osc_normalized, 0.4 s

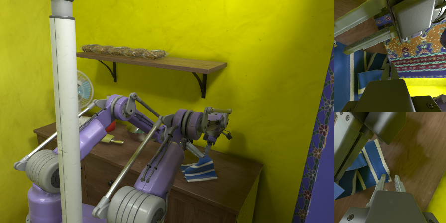R 670 -62 840, -9 24 -97, 93 36 0, 26. L 570 -89 897, -26 -93 -27, -22 -22 95, 3. Camera -427 -512 1508, 80 50 -34, 53 -85 2

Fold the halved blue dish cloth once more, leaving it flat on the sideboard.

[0.000, 0.000, 0.000, 0.000, 0.000, 0.000, 0.55, 0.000, 0.000, 0.000, 0.000, 0.000, 0.000, 0.91]
